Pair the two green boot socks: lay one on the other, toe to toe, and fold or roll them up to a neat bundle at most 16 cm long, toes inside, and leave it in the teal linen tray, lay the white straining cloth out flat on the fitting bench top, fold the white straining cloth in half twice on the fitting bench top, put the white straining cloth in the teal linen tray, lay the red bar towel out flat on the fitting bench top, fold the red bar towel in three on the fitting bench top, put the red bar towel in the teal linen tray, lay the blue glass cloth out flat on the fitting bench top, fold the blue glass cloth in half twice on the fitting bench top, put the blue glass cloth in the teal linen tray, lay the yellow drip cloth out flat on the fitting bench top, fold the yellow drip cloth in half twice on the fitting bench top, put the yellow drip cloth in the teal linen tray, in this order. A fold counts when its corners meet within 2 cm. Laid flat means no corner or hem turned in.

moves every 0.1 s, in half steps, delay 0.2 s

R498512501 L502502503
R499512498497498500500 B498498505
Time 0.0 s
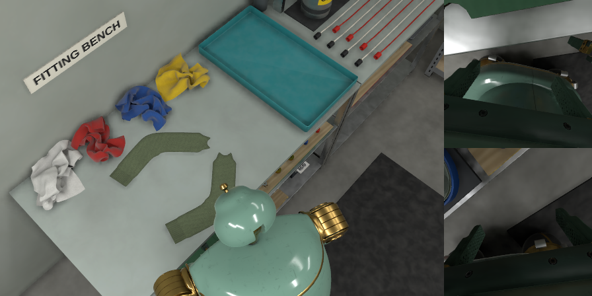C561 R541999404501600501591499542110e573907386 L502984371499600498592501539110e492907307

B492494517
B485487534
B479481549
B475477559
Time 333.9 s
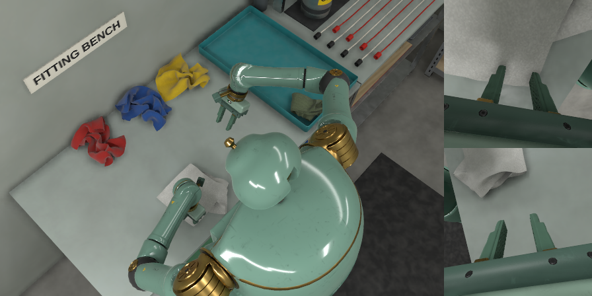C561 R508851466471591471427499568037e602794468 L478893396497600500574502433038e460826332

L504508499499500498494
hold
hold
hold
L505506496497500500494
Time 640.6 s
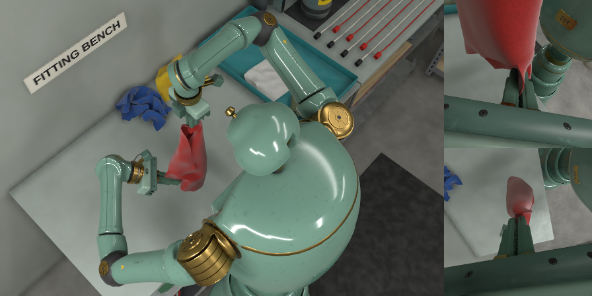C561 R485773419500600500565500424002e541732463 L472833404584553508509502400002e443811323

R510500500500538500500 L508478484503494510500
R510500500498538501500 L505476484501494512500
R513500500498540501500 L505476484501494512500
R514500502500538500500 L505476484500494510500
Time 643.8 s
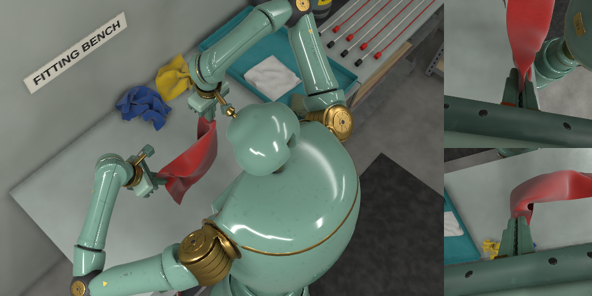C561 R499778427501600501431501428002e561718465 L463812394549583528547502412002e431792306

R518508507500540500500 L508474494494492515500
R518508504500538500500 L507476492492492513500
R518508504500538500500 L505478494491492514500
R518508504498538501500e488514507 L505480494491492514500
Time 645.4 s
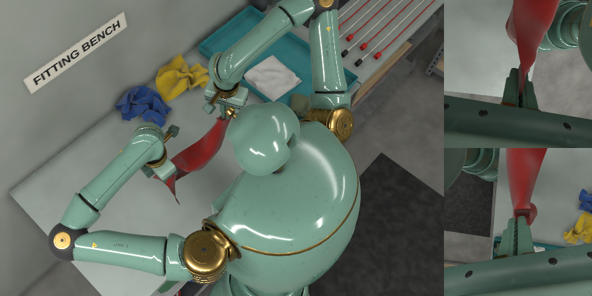C561 R510787433501600500407501537002e576711463 L465798390504600505566501425002e426758324

R512510499498534501500e469526518 L520486500490494513500
R510508500500530500500e465536526 L518488501490494510500
R509508498500522500500 L517492502492496509500
R505506496500516500500 L514496502495498506500
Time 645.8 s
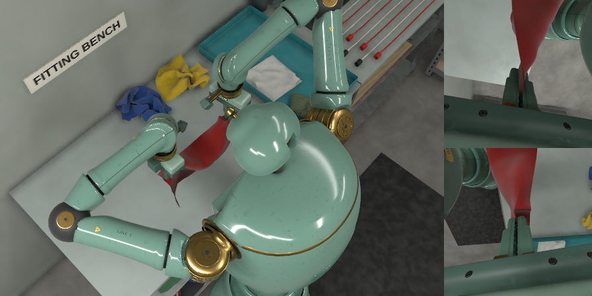C561 R512790434501600500420501560002e579709462 L467795390493600496570502428002e428748332

R504500495
hold
hold
hold
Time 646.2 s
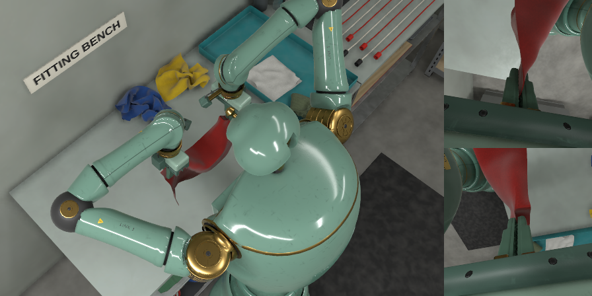C561 R513791435501600500426501568002e579710463 L468794390490599492571502429002e430744336

hold
hold
L511496502
L512494503
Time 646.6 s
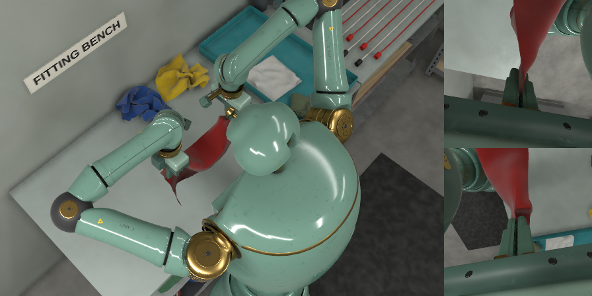C561 R513791435501600500426501568002e579710463 L468794390490599492571502429002e430744336

hold
hold
hold
hold
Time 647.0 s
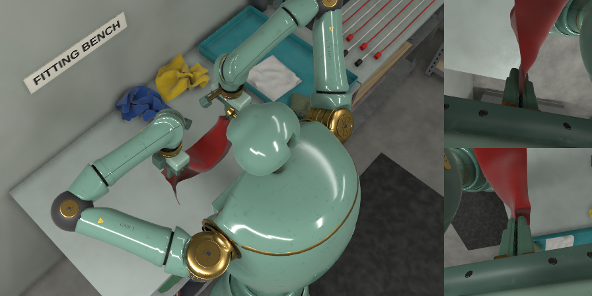C561 R513791435501600500426501568002e579710463 L469794390490599492571502429002e431743336

hold
hold
hold
hold
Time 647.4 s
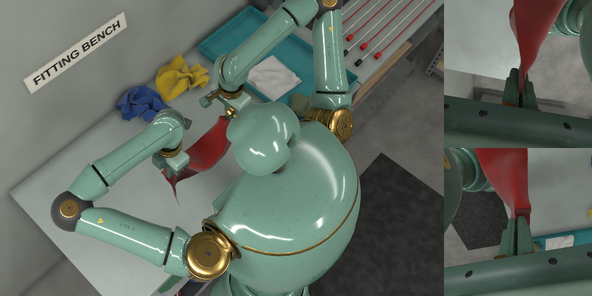C561 R513791435501600500426501568002e579710463 L469794390490599492571502429002e431743336

hold
hold
hold
hold
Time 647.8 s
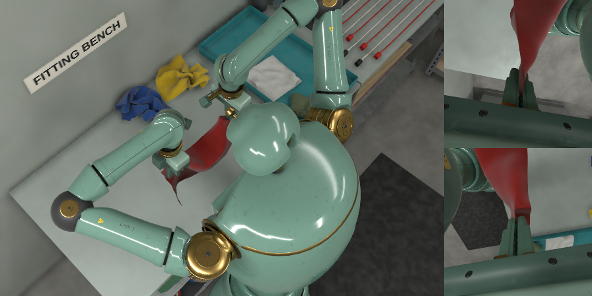C561 R513791435501600500426501568002e579710463 L469794390490599492571502429002e431743336

hold
hold
hold
hold
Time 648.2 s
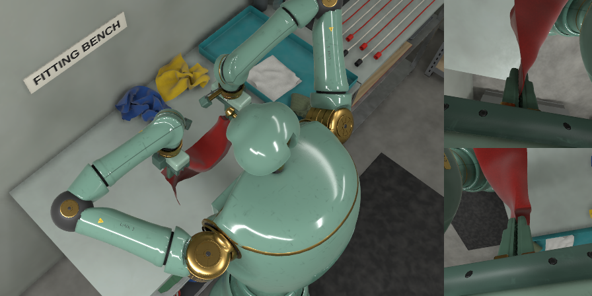C561 R513791435501600500426501568002e579710463 L469794390490599492571502429002e431743336

hold
hold
hold
hold
R506502498 L509498498e493540510
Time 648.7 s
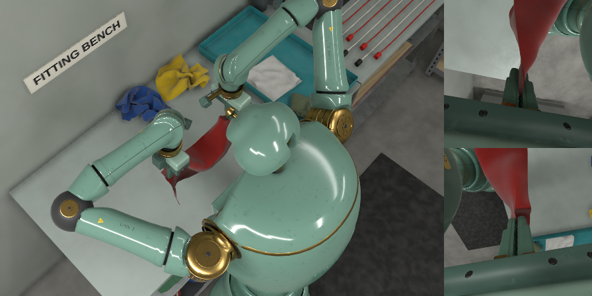C561 R513791435501600500426501568002e579710463 L469794390490599492571502429002e431743336

R508504501 L505500494
R511506502500502503500 L504500492
R510504500 L502498493
R510504500 L505500494
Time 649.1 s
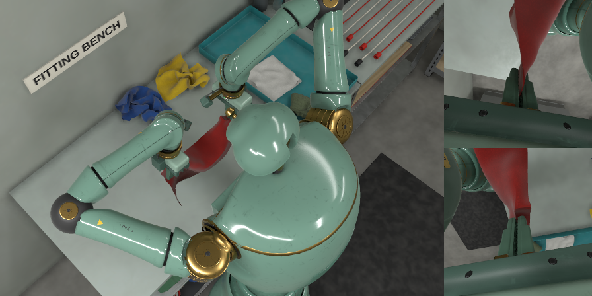C561 R513792436501600500426501568002e580711464 L468794389490599492571502429002e430745336

R510504500 L504500492
R510506500 L502500493
R510506500 L504500495502500499500
R510506500 L504500495
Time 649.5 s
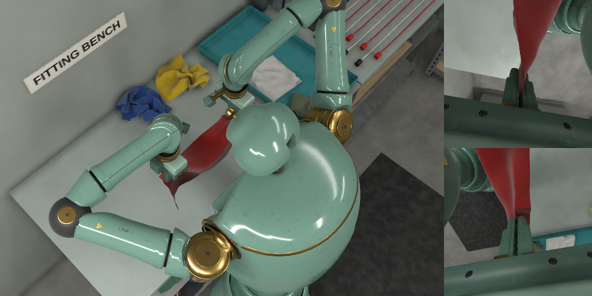C561 R515793437500600500427500568002e582712465 L467795387490599492571502429002e429745333

R508504501 L504500495
R510504503 L504500495
R511506502 L504500495
R510506500 L504502495
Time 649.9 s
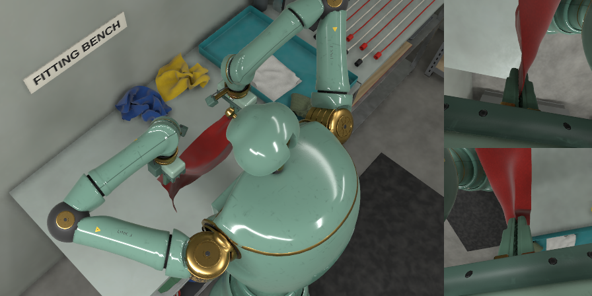C561 R517795438500600500427500568002e583713466 L466795386490599492571502429002e429746331

R508504501 L504502495
R508504501 L502500493
R511506502 L502500493
R512506499 L502500493
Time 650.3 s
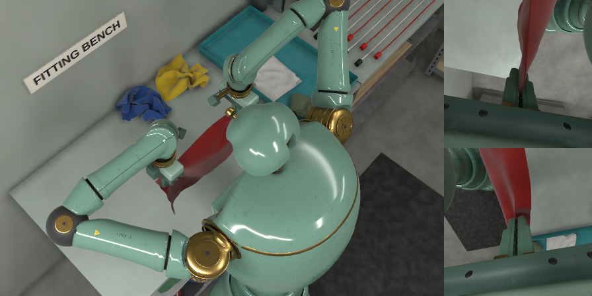C561 R518796439500600500427500568002e585715467 L465796384490599492571502429002e428747329

R512506499 L502500493
R510504500 L504500492
R503500498 L506500498
hold
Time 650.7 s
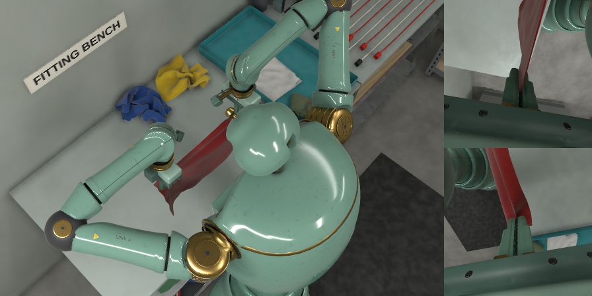C561 R520798440500600500427500568002e587716468 L464797382490599492571502429002e428748327

hold
hold
hold
hold
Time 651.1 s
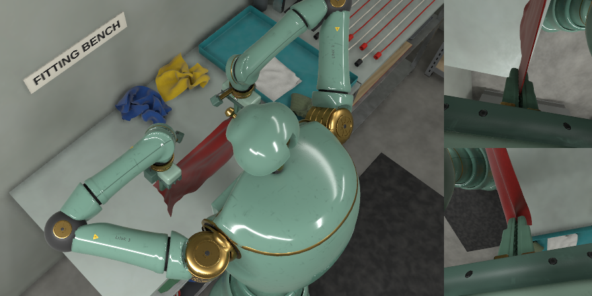C561 R519798440500600500427500568002e587716468 L464797382490599492571501429002e427748326

hold
hold
hold
hold
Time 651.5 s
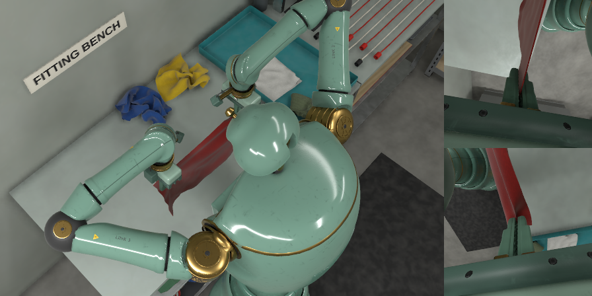C561 R520798440500600500427500568002e587716468 L464797382490599492571502429002e427748326

hold
hold
hold
hold
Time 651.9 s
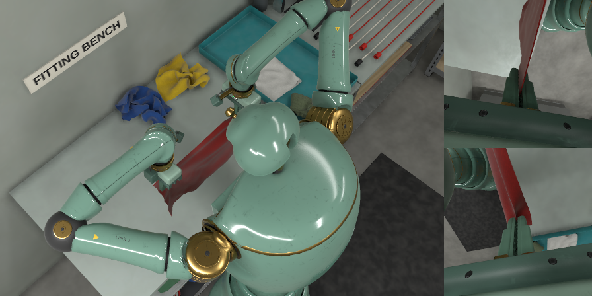C561 R520798440500600500427500568002e587716468 L464797382490599492571502429002e427748326

hold
hold
hold
hold
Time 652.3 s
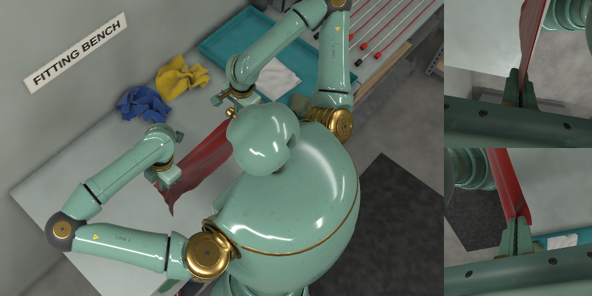C561 R520798440500600500427500568002e587716468 L464797382490599492571502429002e427748326

hold
hold
hold
hold
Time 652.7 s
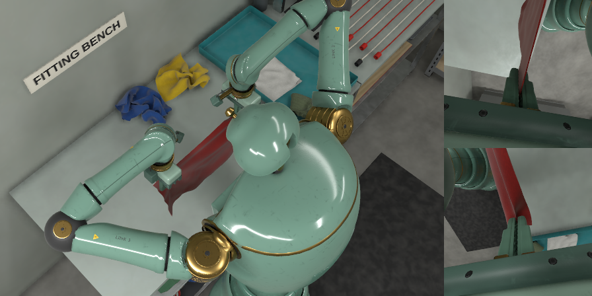C561 R520798440500600500427500568002e587716468 L464797382490599492571502429002e427748326

R508512494 L509508498500500497500
R511528492500500497500 L510522497499500496500
R513542490499500496500 L515538496498500497500
R513554488496500495500 L516550495496500495500
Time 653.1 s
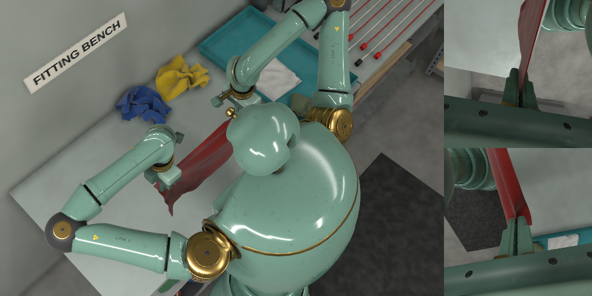C561 R520799439500600500427500568002e586717468 L464799382491599492571500429002e427748326

R517564482495500494500 L523558490495500494500
R520570477495500494500e439570536 L526562485495500494500
R524572472495500494500 L528562481495500494500
R524572469496500495500 L531560482495498494500e501578502
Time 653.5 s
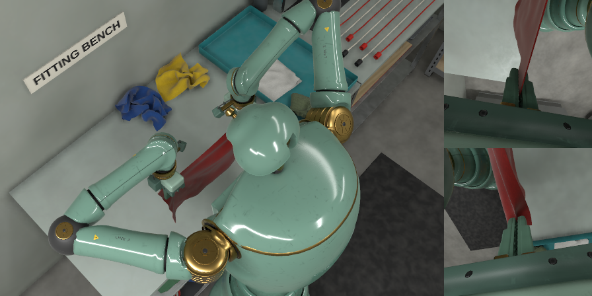C561 R522811437504600497427506568002e581721471 L466810380495599488571495429002e426756327

R528568467498500494500 L534556479495500494500
R530566467497500492500e457576522 L535554476495500494500
R530562467494500492500e470590527 L536548478494500492500
R533558468494500492500 L540542477494500492500
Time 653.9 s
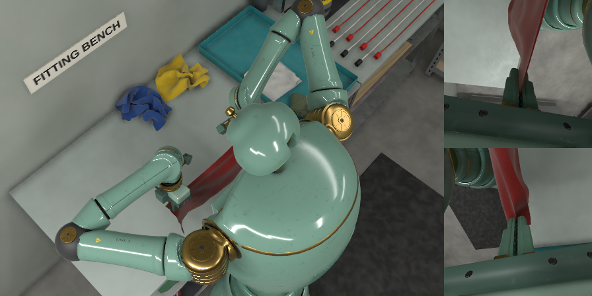C561 R527825431509599493427511568002e572731476 L472822375500599484570489430002e426768327

R543554460493500490500 L549538468493500490500
R551554451492500486500 L556538455490500490500
R548550454489500486500e487574510 L552536456490500490500
R541552462492498489500e500582513 L544540465490500490500
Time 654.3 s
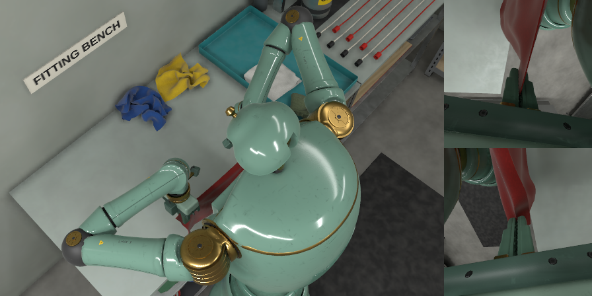C561 R535836424516598487429520567002e567744479 L479831369506598479569480431002e427777327

R532562473 L532554479492500493500
R522574483e498576504 L520568490497500500500
R511576492504500502500e511578502 L508576494
R509574498 L500576497502500503500e520556473
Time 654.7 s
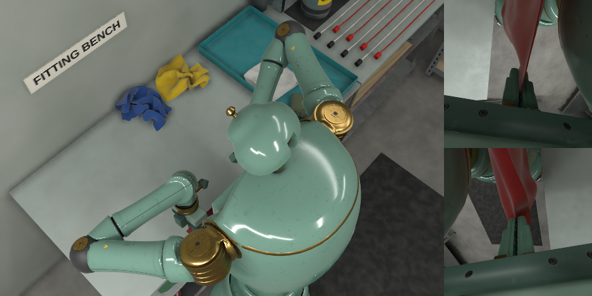C561 R541848417522596482430529565002e564759481 L487841363512595473568472432002e430786325

R502560506504500502500 L494566502
R491548514504500502500 L484556512502502503500
R474536529504500502500 L468542531
R464532542504502502500 L458536544502502503500
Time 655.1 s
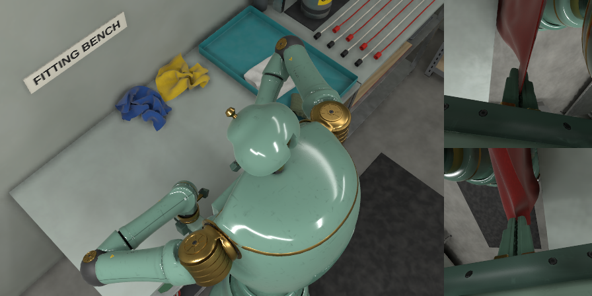C561 R541861418520596483430527566002e565774480 L486856363511596474568473432002e434798320

R459528548 L453532550504500505500
R459528548504502502500 L449530551504500505500
R458530544 L449532549502502503500
R460534540 L450532547e515518536
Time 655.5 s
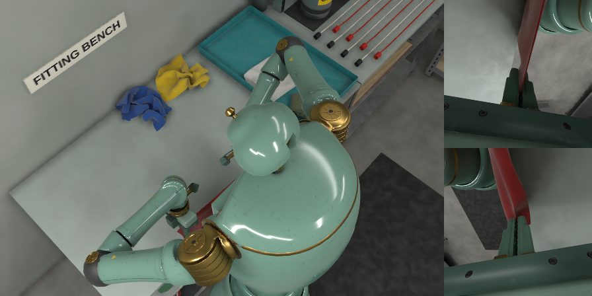C561 R532867427519597484430525567002e566775480 L476863372509596475568475431002e435801321

R463532538503502500500 L455532546501502502500
R469530538 L458532544501504502500
R468532537501502502500 L459530546
R465532536501502502500 L461526544504502502500
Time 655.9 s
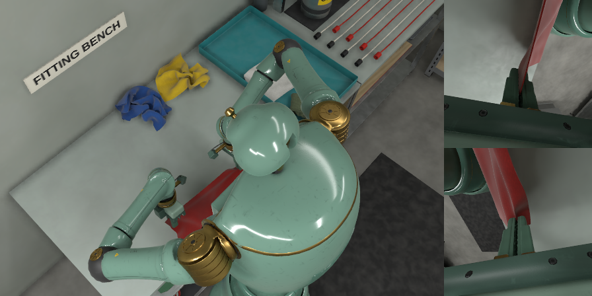C561 R522873436518597484431524568002e564776480 L465871382509596475567476430002e437804324

R466530538503502500500 L462526543504504502500
R466528538 L464526542504506502500
R465528536 L465524546506506501500
R464528532504500502500 L465522549507504502500
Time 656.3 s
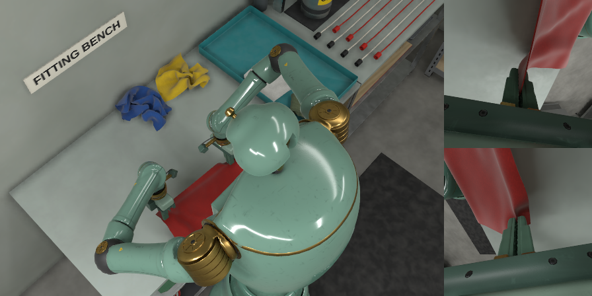C561 R513880445518597484432524569002e561780478 L456877392508597475565476428002e440806330

R462526529504500505500 L468518554510506503500
R463524528505498506500 L474514555511508504500
R466518521 L483510558512510503500
R473514510502498503500 L492504556514510502500
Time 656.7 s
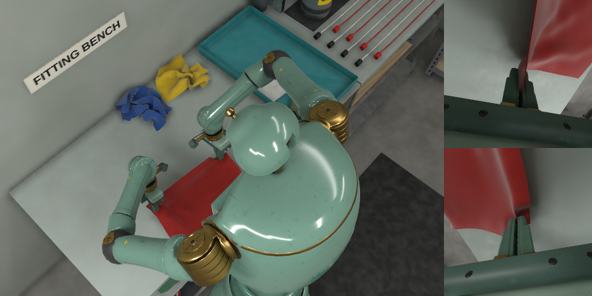C561 R504886453516598485432522570002e557784475 L447884402506597478564479426002e443808337

R480510500502496503500 L505496549514512502500
R489504488 L514488542
R500500480498492501500 L525482534512512499500
hold
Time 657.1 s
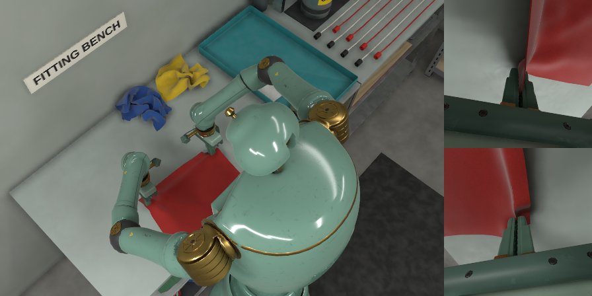C561 R497889460513598488433518572002e552787472 L439888409503598480564483425002e447809345

hold
R510494463
hold
hold
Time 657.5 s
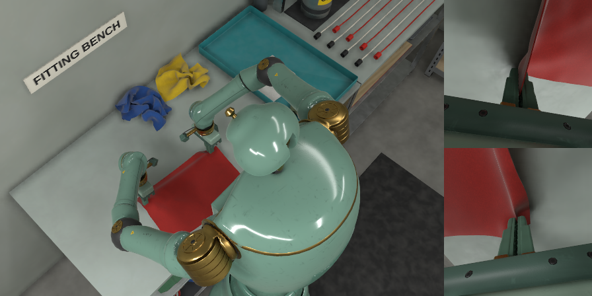C561 R496889461513599489433517572002e552788472 L437889409503598480565483426002e448809346

R510496463 L545472526
R508496464 L543472528
hold
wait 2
R508500467501492504500e468520474 L548474531
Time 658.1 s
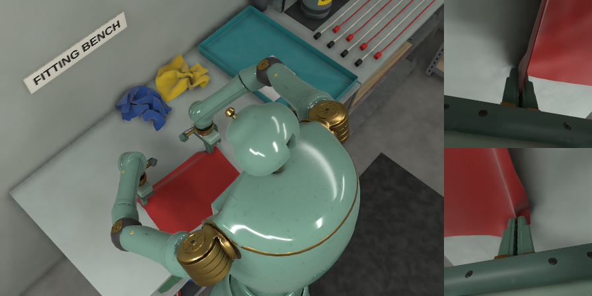C561 R495889462513599488433517572002e552788472 L436889409503598480565483426002e448809346

R507504470506492511500 L548476534514516495500
R505506474508494511500 L549476538514516492500
R506508478510496510500 L548474541
R506508481510496510500 L551472541512516493500
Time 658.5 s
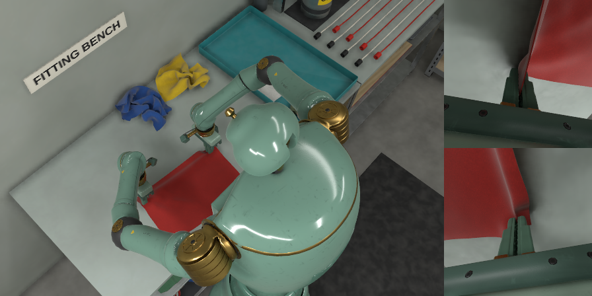C561 R495891462508599493432511572002e552787472 L436890410504598481564483426002e448809347

R505506484508496511500 L554472542
R507502482
R508500481501496502500 L559466538516516495500
L558464537
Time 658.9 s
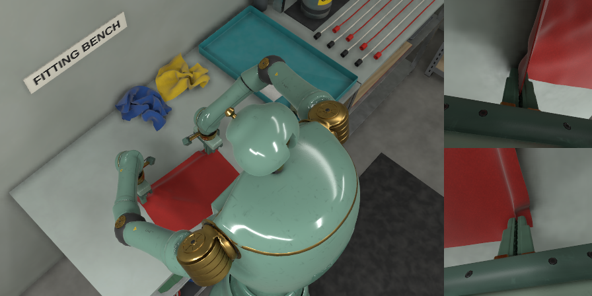C561 R494893462500600500432500573002e553787473 L435891411506598480564481426002e450809350

hold
hold
hold
R511498482
hold
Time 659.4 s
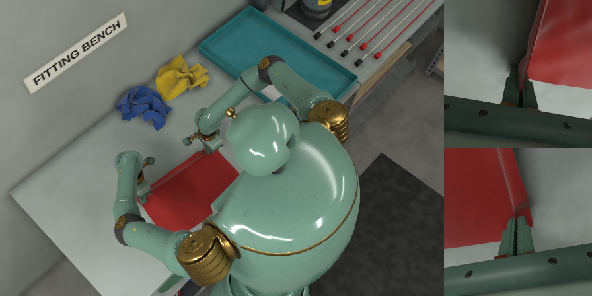C561 R494893462500600501432499573002e553787473 L435891411507598480564481426002e450809350

hold
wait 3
R510500480
R509502478
R509502478499494498515
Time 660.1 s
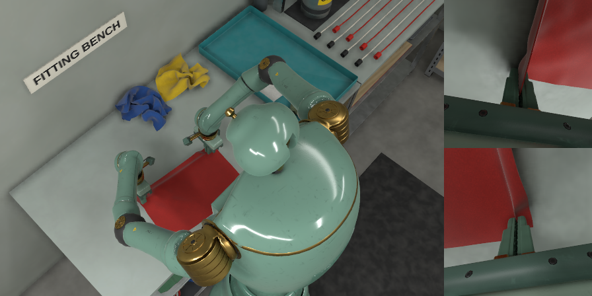C561 R494893463500600501432499573002e553787473 L435891411507598480564481426002e450809350

R507500480499494498507
R506498481497496500497
R506496481
R504496479497494500506
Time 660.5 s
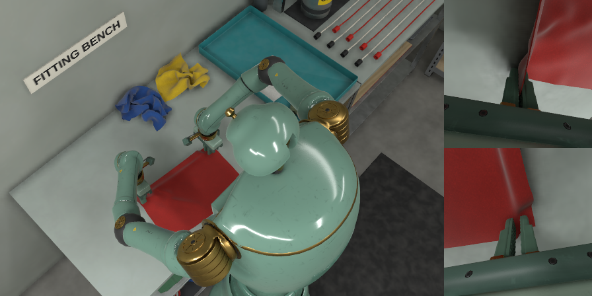C561 R494893463500600501432499573009e553788472 L435891411507598480564481426002e450809350

R504496479
R506498478499494498505
R505498476
R505500476497494500506
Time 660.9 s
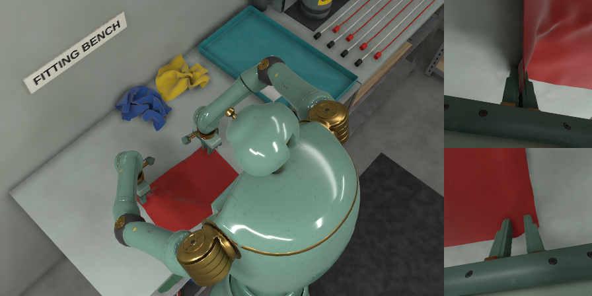C561 R493893464500600500432500573024e553788472 L435891411507598480564481426002e450809350

R505500476
R505500474497494500506
R506500471
R506500471497494500506
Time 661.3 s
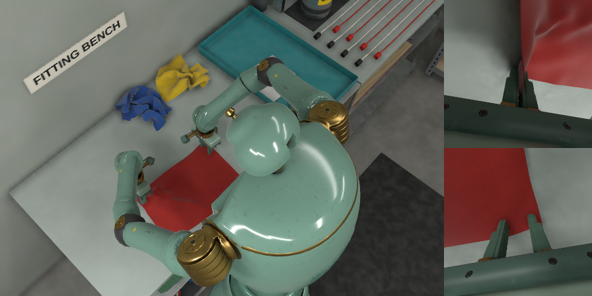C561 R492894466500600501432500573036e552788472 L435891411507598480564481426002e450809350

R504500469
R504500469496492501505
R503498468
R505498466
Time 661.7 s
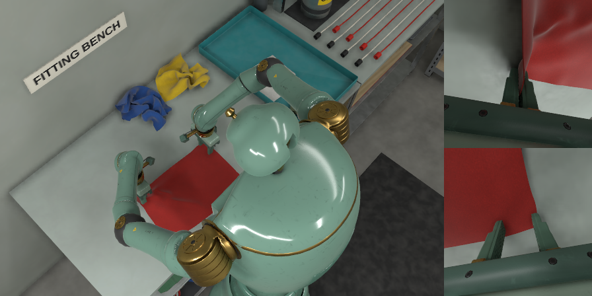C561 R491894467500600501432499573046e552789472 L435891411507598480564481426002e450809350

hold
hold
L555466543519516498508
L550466547523516500526
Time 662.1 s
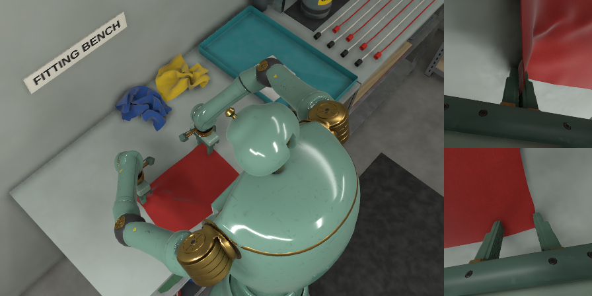C561 R490894467500600500432500573046e551789471 L435891411507598480564481426002e450809350

L545468549526516501500
L539470551528514504500
L537468555529514506500
R508500464 L536468558529516506500
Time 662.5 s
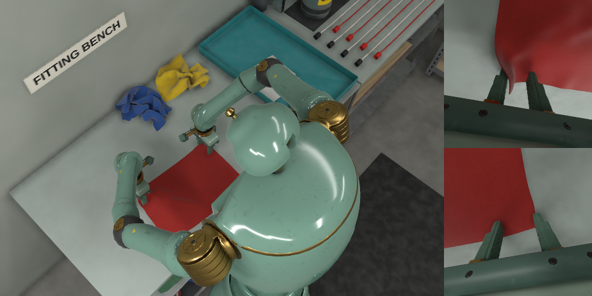C561 R490894467500600500432500573046e551789471 L433891413504599487565488425028e449809348

L535468556528516504500
R508498464 L537468555528514504500
L538468554526514505500e524486552
L541466552524514505500
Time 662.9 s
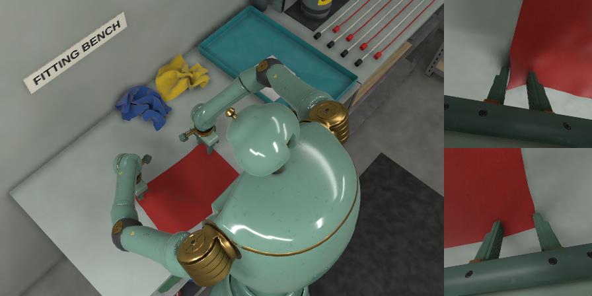C561 R490894467500600501432500573046e551789471 L429892418497600498565501424028e448809347

R510500463 L545464549522512503500
L551466544520512500500
L554468539516514498500
hold
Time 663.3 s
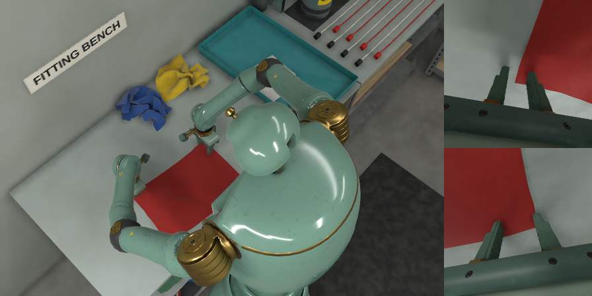C561 R490894467500600501432499573046e551789471 L426891422491599507566511425028e447808345

hold
R510498463
hold
R508496464 L562462536512514496505
R509482466 L562448533508514494500
R509464468497494500500 L561432531506512491500
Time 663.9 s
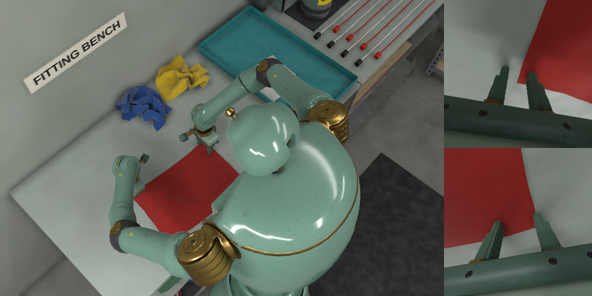C561 R490894467500600501432500573046e551789471 L425892422491599508566512425028e447809345

R510444470499494498500 L562414529503512488500
R513432468 L564400525500512487504
R515422466 L562394516503512490500
R518418464496490498500e483470500 L561394504506512495500
